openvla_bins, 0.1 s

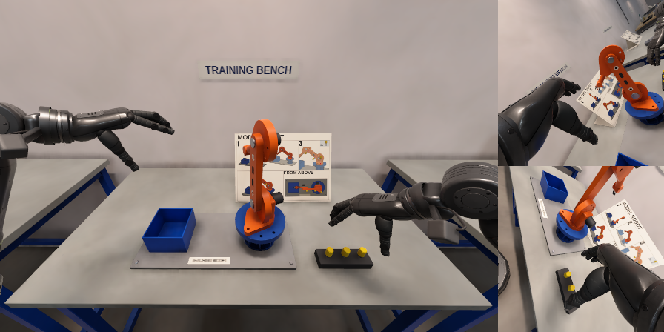R 260 165 436, 0 84 54, -70 -38 60, 96, tips 15 -12 123, 21 106 124, 4 106 125, -13 107 122, -28 104 102. L -230 -43 427, 45 50 74, -65 76 -11, 96, tips 15 12 123, 21 -106 124, 4 -106 125, -13 -107 122, -28 -104 102. Base. Head 0 29. Camera 1368, 0 -84 -54

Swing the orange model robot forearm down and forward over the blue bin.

128 128 129 128 128 128 255 128 128 128 128 128 128 128 128 128 128 128 128 128 128 128 128 128 129 128 128 128 255 128 128 128 128 128 128 128 128 128 128 128 128 128 128 128 128 128 128 128 128
